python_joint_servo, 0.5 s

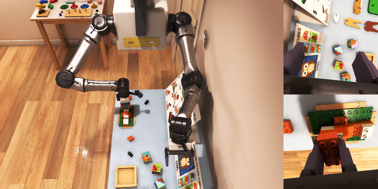R joints 56 37 -97 126 53 -85 -5, 316 -111 105, 0 0 -100, 99 12 -1, 30. L joints 68 9 -40 50 28 -74 24, 794 162 307, 57 0 -82, 0 -100 0, 94. Torso joints 397. Base. Camera 1211 20 1285, -64 -2 -77, 0 100 -2
right.servo_j([0.985, 0.644, -1.684, 2.192, 0.921, -1.486, -0.084])
right.gripper.move(0.030)
left.servo_j([1.181, 0.151, -0.697, 0.864, 0.486, -1.288, 0.410])
left.gripper.move(0.094)
torso.move(0.397)
base.move(0.000, 0.000, 0.000)

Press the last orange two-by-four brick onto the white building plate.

right.servo_j([0.967, 0.632, -1.660, 2.156, 0.914, -1.486, -0.008])
right.gripper.move(0.000)
